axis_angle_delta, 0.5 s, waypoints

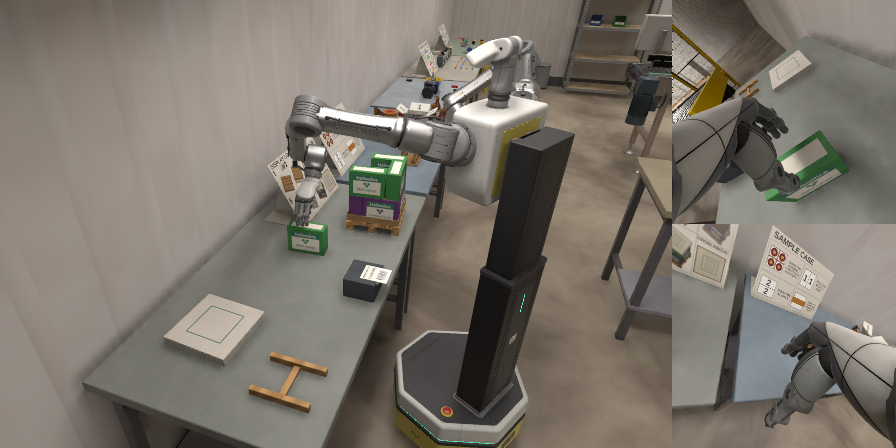R 541 -352 194, 0 0 -100, 100 0 0, 95, tips 9 -6 134, 24 103 137, 7 108 135, -11 108 132. L 521 412 151, 1 0 -100, 53 -85 0, 69, tips 12 -8 134, 25 -93 136, 7 -94 136, -11 -94 132. Base. Camera -652 1268 986, 65 -56 -51, -66 -76 0

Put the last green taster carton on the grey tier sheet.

right position: 0.0 0.0 0.0; gripper: 9.6; thumb: 0.0 0.0 0.0; index: 0.0 0.5 -0.2; middle: 0.0 0.0 0.0; ring: 0.0 0.0 0.0
left position: 0.0 -0.9 -6.1; rotation: -0.38 0.12 0.92 1.1; gripper: 6.9; thumb: 0.0 0.0 0.0; index: 0.0 -0.1 0.0; middle: 0.0 0.0 0.0; ring: 0.0 0.0 0.0
base: 0.0 0.0 0.0
